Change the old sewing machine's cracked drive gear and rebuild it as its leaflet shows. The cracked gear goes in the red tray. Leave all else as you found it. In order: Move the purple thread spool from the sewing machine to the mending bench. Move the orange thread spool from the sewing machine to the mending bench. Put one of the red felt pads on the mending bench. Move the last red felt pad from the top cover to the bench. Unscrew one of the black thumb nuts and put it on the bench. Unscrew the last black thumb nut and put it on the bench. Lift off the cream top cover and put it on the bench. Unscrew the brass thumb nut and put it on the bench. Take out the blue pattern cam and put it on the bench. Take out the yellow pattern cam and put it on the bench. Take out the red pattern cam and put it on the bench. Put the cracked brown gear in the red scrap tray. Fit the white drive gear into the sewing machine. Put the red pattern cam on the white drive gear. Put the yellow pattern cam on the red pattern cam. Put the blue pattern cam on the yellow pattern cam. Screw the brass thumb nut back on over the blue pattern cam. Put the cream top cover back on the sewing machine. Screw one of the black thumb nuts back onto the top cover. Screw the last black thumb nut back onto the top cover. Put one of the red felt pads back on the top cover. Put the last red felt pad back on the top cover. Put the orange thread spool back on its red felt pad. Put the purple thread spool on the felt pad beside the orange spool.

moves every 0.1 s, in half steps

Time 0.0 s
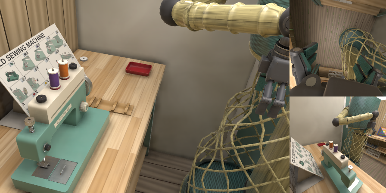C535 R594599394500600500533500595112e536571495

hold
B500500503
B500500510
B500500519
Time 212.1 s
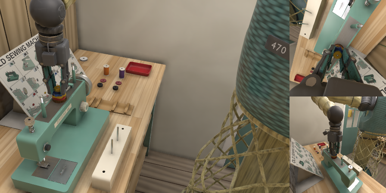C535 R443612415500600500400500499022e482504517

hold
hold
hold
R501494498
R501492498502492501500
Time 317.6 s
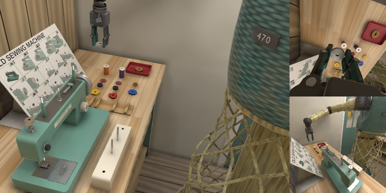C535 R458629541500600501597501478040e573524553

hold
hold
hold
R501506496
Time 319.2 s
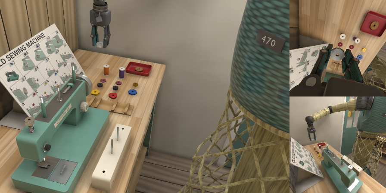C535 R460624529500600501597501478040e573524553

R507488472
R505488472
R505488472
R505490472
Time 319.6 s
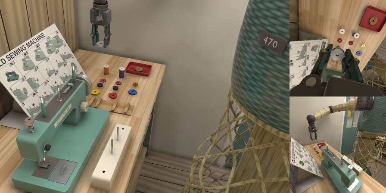C535 R461621523500600501597501478040e573524553

R507490472
R505490472
R505490472
R504488474
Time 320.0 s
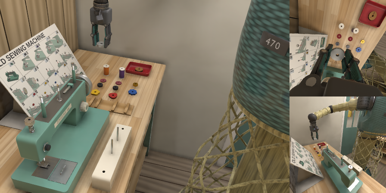C535 R463618517500600501597500478040e572523553

R502488473
R502488473
R500488472
R500490474
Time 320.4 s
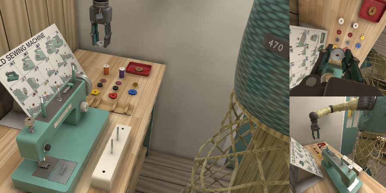C535 R463614510500600501597501478040e571523553

R500490474
R500490472
R500488468
R497486464
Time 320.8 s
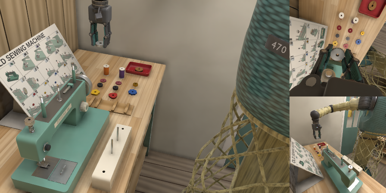C535 R464611503500600501597500478040e569523553

R494486461
R492486456
R491486453
R491482451
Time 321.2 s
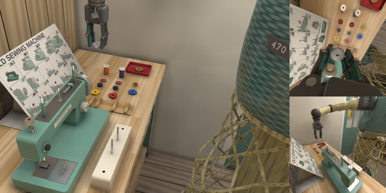C535 R462609494500600501597500478040e563524553

R493480452
R493478452
R493478452
R494480450
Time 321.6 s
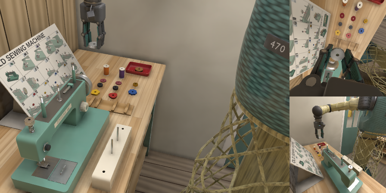C535 R460604484500600501597500478040e557524553

R494482450
R496482455
R496482460
R495484464
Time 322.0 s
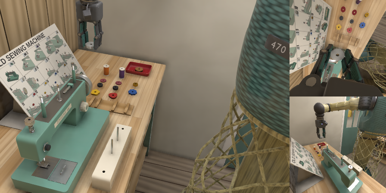C535 R459600474500600501597500478040e550523552

R495488468
R496490473
R496492477
R499494487
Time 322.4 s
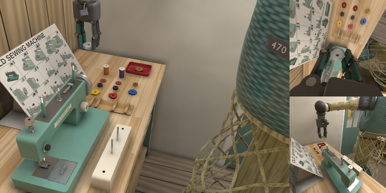C535 R458598469500600501597500478040e544523551

hold
hold
hold
hold
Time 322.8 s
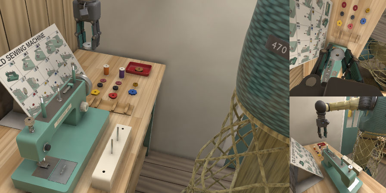C535 R458598469500600501597500478040e544523550

R501494498
hold
R501496498
hold
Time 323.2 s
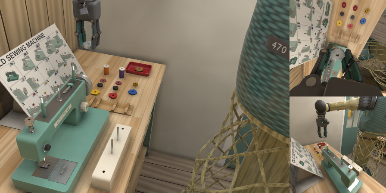C535 R458597468500600501597500478040e544523550

hold
R500500496
R496500483
R491500468
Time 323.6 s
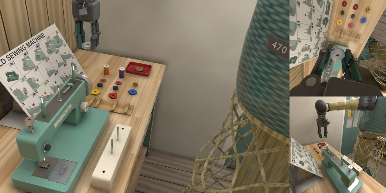C535 R457598466500600501597500478040e543523550

R486500454
R484500442
R481502428
R478502420
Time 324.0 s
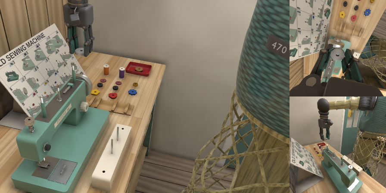C535 R453598452500600501597500478040e529521546

R476500413
R474498408
R475498406
R476498409498498499500
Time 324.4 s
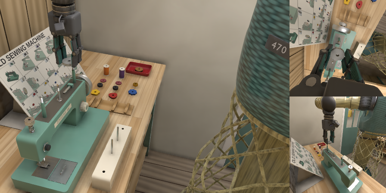C535 R448598432500600501597500478040e507518537

R478498418
R480500430
R485504445
R491510458
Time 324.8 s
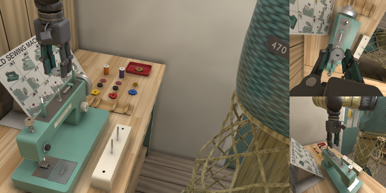C535 R444599418501600501598500478040e492515526

R496516473499500502500e475506482
R497524486
R500528496
R501530498
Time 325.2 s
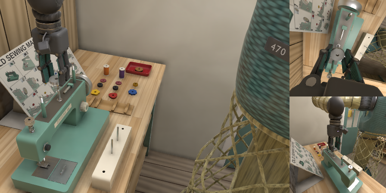C535 R443605415500600500598500478040e487516523

R503528499
R503522499
hold
R502502501
